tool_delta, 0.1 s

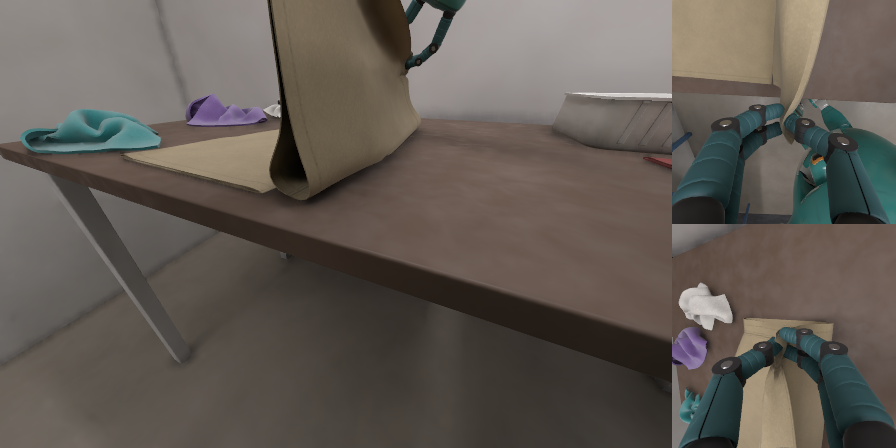R 160 -48 599, -25 86 44, 85 41 -33, 0, tips 0 -9 145, 12 3 146, -12 4 147. L -36 -136 201, -1 100 0, 90 1 -43, 0, tips 0 8 143, 12 -8 144, -12 -7 144. Base. Head -22 32. Camera 96, 0 53 85, 100 0 0

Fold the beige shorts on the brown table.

R499508496500499499500t500523487i500483491m500482490 L497514500500500498500t500483491i500512495m500512495 B511510495 E501500
